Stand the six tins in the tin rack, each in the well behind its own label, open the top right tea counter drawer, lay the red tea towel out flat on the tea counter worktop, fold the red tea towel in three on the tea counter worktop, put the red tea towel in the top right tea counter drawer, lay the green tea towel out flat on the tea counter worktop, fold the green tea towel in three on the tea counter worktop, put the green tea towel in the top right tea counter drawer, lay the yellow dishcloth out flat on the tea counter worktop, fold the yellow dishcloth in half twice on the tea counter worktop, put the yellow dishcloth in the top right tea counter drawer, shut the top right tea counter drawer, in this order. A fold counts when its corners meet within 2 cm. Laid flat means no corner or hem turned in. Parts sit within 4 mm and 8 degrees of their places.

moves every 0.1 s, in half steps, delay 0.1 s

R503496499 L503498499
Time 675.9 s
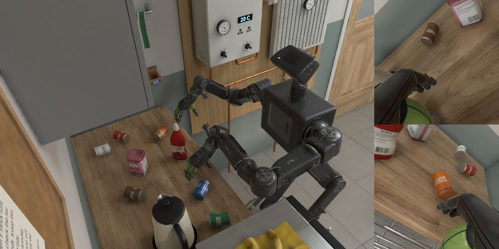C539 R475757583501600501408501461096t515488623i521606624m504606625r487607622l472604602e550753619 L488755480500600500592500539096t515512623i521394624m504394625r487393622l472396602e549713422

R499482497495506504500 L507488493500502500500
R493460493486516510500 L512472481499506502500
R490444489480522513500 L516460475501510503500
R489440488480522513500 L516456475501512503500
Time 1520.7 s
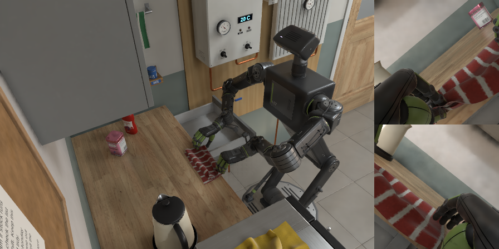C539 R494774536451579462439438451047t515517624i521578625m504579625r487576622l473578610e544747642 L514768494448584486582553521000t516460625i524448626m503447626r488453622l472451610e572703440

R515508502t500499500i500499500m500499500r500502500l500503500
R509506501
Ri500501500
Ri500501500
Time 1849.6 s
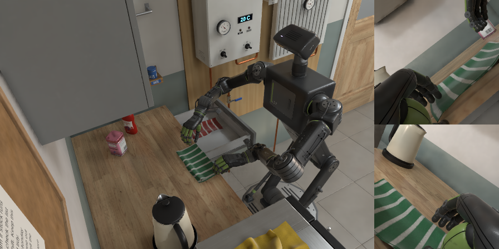C539 R481758532486590459444459428040t515520624i521574625m504575625r488574622l473576610e532740636 L512772494435575486573566516036t515479624i521427626m504427625r488427622l472425609e576715439

R488494481494486499500t500509499i500495500m500496500r500499500 L499492497t501492498i500506499m500502499
R490494482494486499500t500499500i500501500m500501500r500499500l500499500 L501492498t500497500i500502500m500501500r500505500l500505500
R491494480495488497500t500507499i500496499m500498499 L503490499t501491498i500504499m500502499r500505500l500505500
R495498478495488497500t500496501i500501500m500499500r500499500l500498500 L504490498t500502500i500499500m500499500
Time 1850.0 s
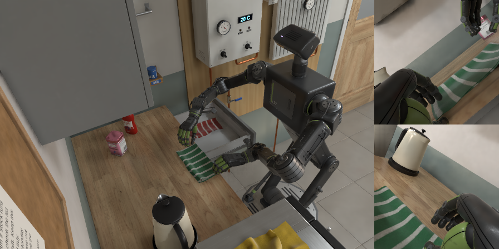C539 R478758528491589454451456425032t515525623i521571625m504573625r488573622l473575610e528738633 L512771494435575486573566516029t515474624i521431625m504429625r488431622l472429609e576714439

R499498476495488497500 L504490498t500493499i500505499m500502500r500503500l500503500
R500498474497488498500t500496501i500501501r500499500 L503490499t499504501i500499501m500499501r500501500l500501500
R498496473497488498500r500499500 L504490500t500493499i500503500m500502500r500501500l500501500
R500498469497486498500t500502500r500499500l500499500 L504490500t500504501i500498500m500501500
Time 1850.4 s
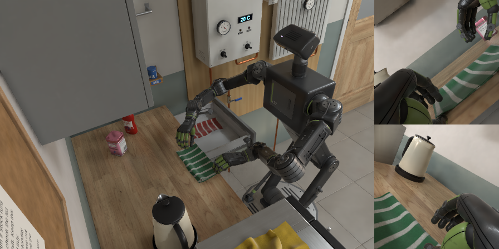C539 R477758522498587451456455422034t515523624i521571625m504571625r488572622l473574610e525739628 L512769493435575486573566516025t515471623i521433625m504429625r488434622l472432609e577714438

R501498468497486498500t500501500i500499500m500499500r500499500 L501490498t500495499i500503499m500502500r500502500l500502500
R505500465496488495500t500502500i500498500r500499500l500499500 L499492497501500498500t500503501i500500501r500499500l500499500
R506498464496488495500t499500500i500499500m500499500r500499500 L499492497t500498500i500501500r500501500l500501500
R506498464497488498500t500502500i500498500r500499500l500499500 L501492498499500497500t501491498i500505499m500503499r500502500l500502500
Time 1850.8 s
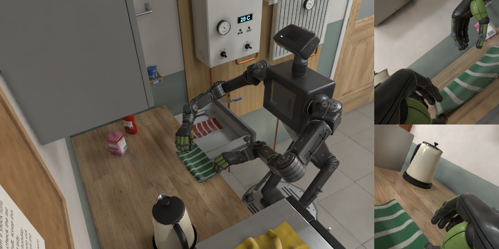C539 R477758515506586449463454419031t515525624i521570626m504571625r488571622l473573610e523741620 L512767493436576486574565517022t515470624i521434625m504431625r488434622l472432609e577712438

R505498461497488498500t499500500i500499500m500499500 L501492498500500496500t500501500i500501500m500500501
R508500458497486498500t500502500i500498500r500499500l500498500 L499494497t500493498i500505499m500502500r500503500l500503500
R509500456495486497500t500499500i500499500m500499500 L495494497502500497500t499504501i500498500m500499500r500501500l500501500
R510502457496488495500t500502500i500498500r500499500 L493496496501500494500t500494499i500503499m500502499r500501500l500501500
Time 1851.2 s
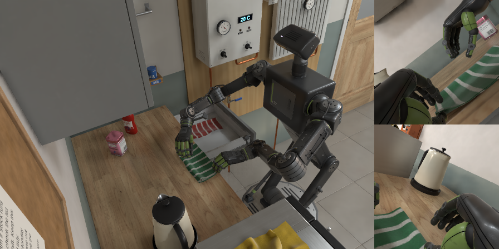C539 R478758507512584447470453417028t515526624i521568626m504570625r488570622l473571610e520742611 L511767493438577486575564517014t516465622i521438624m504433625r488438622l472436609e577711437

R510502457497488498500t501500500i500500499m500499500r500499500 L492496495501500494500t500504501i500498501m500500501
R513502456497488498500t500502500i500499500r500499500l500499500 L492496495501500494500t500496499i500503500m500502500r500501500l500501500
R514502455497488498500t500501500i500501500m500498500r500499500 L493496496501500494500t500507502i500497501m500502500r500497500l500497500e496482500
R513502461497490498500t499500500 L496498495m500502500
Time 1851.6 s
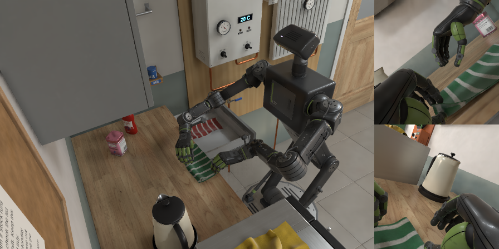C539 R480759497520582446477451416026t515527624i521567625m504569625r488569622l473570610e519743600 L509766492442580487578560518014t515465623i521439625m504434625r488438621l472436609e577708437

R508500479498494499500t500499500 L498498499501500498500
hold
R502496501500500500500i500499500
hold
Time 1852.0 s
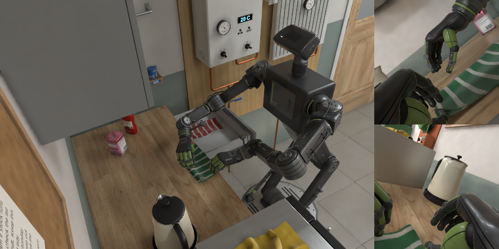C539 R482759493523581447480450416027t515526624i521568625m504567625r488568622l473570610e519744597 L508766491443581488579558518021t515471625i521435625m504435625r488435622l472433609e577707437

L503498499
hold
L503496499
L503492502
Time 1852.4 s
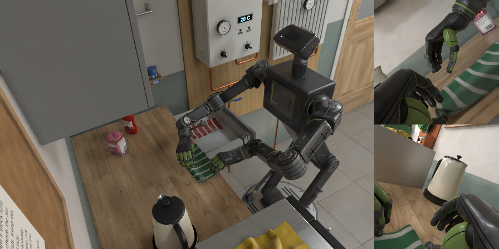C539 R481759493523581447479450416026t515526624i521567625m504567625r488568622l473570610e519744597 L508766491443581488579558518021t515471625i521435625m504435625r488435622l472433609e577707436

L503490502
L504490500
L503490499
L502490501
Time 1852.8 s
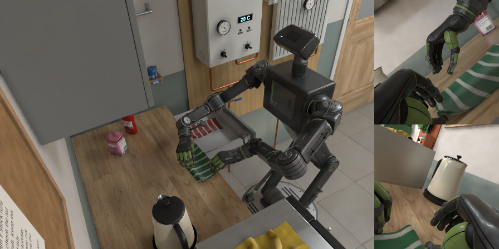C539 R481759493523581446479450416026t515526624i521567625m504567625r488568622l473570610e519744597 L509765491443581488579558518021t515471625i521435625m504435625r488435622l472433609e577707436

L500492500
hold
hold
hold
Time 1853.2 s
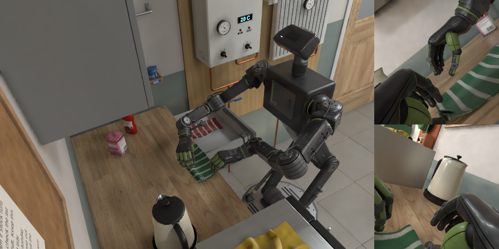C539 R481759493523581446479450416026t515526624i521567625m504567625r488568622l473570610e519744597 L509764491443581488579558518021t515471625i521435625m504435625r488435622l472433609e577706436

hold
L504498505
L506498509
L506500509
L506500506
L505500503
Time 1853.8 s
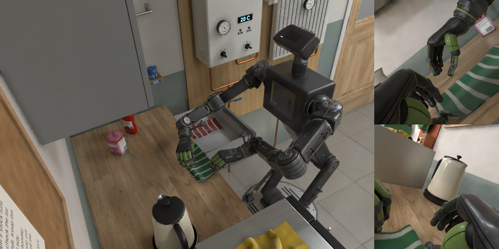C539 R481759493523581446479450416026t515526624i521567625m504567625r488568622l473570610e519744597 L509764493443581488579558518021t515471625i521435625m504435625r488435622l472433609e577707437

hold
L503498502
hold
hold
hold
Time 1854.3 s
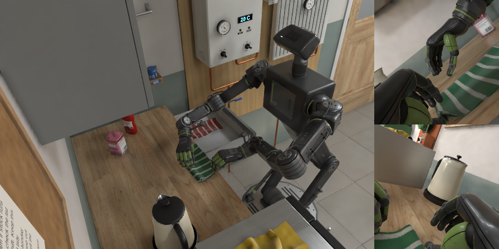C539 R481759493523581446479450416026t515526624i521567625m504567625r488568622l473570610e519744597 L510764493443581488579558518021t515471625i521435625m504435625r488435622l472433609e577707437

hold
L503496502
L505494503
L507492504
L507492504
hold
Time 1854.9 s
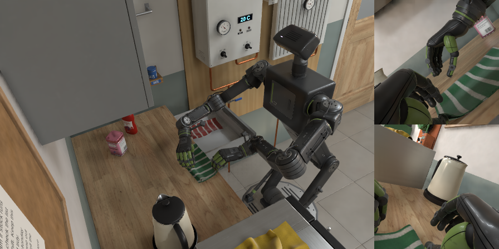C539 R481759493523581446479450416026t515526624i521567625m504567625r488568622l473570610e519744597 L511763494443581488579558518021t515471625i521435625m504435625r488435622l472433609e576707437

L502496501
hold
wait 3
L502502501
L500504500
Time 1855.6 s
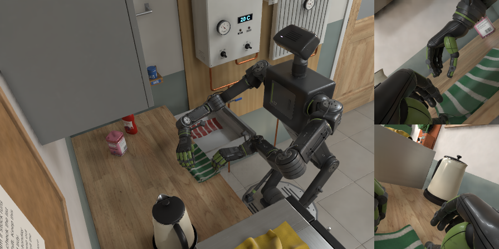C539 R481759493523581446479450416026t515526624i521567625m504567625r488568622l473570610e519744597 L510763494443581488579558518021t515471625i521435625m504435625r488435622l472433609e576707437

L498504499
L499502497497500501500
L499502497
L498504499500500500500
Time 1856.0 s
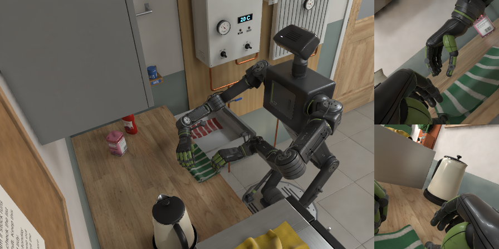C539 R481759493523581446479450416026t515526624i521567625m504567625r488568622l473570610e519744597 L510764493443581487579559517021t515471625i521435625m504435625r488435622l472433609e576708437

L497502498501500498500e497492501
L496502495
L496502495499500497500
L498504496500500496500
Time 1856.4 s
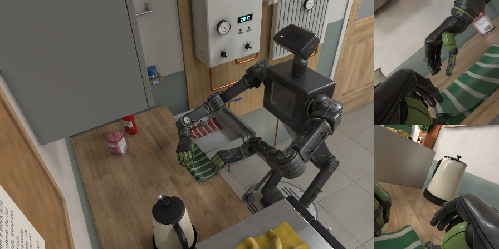C539 R481759493523581446479450416026t515526624i521567625m504567625r488568622l473570610e519743597 L509765493444582487580557517021t515471625i521435625m504435625r488435622l472433609e576707437

L497502498
L499502497501500498500
L501504498
L502506501
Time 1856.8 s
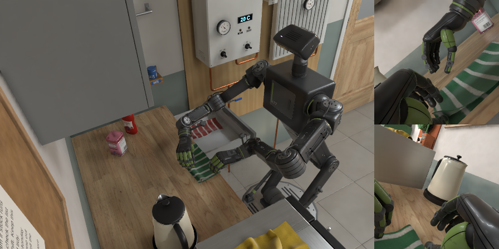C539 R481759493523581446479450416026t515526624i521567625m504567625r488568622l473570610e519743597 L508766492445583488581556518021t515471625i521435625m504435625r488435622l472433609e576707437

L502508501
L502508501
L503510499
L502498501
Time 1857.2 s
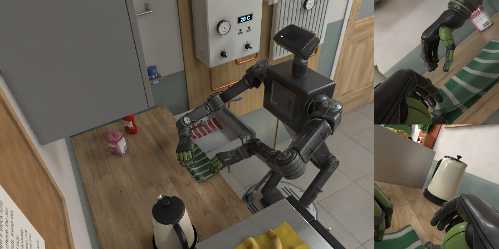C539 R482759493523581446479450416026t515526624i521567625m504567625r488568622l473570610e519743597 L508768492445583488581556518017t515467624i521435625m504435625r488435622l472433609e576708437

Lt499505501
hold
L503498499t499504500
hold
Lt500504501
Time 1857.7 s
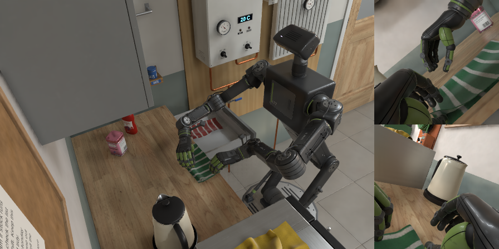C539 R482759493523581446479450416026t515526624i521567625m504567625r488568622l473570610e519743597 L508767492445583488581556518020t515471624i521435625m504435625r488435622l472433609e576708437

hold
Lt500504501
R504498498
R509498494
R511498490
R511498490
R510498492
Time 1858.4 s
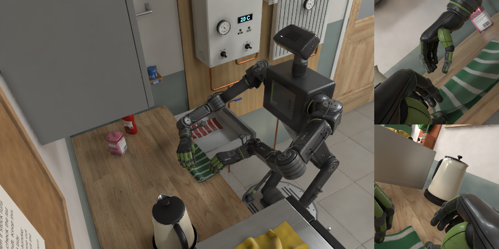C539 R483760491523581447479450416026t515526624i521567625m504567625r488568622l473570610e519744596 L508767492445583488581556518021t515471624i521435625m504435625r488435622l472433609e576708437

R510498492
R510498492
R510498492
R510498492
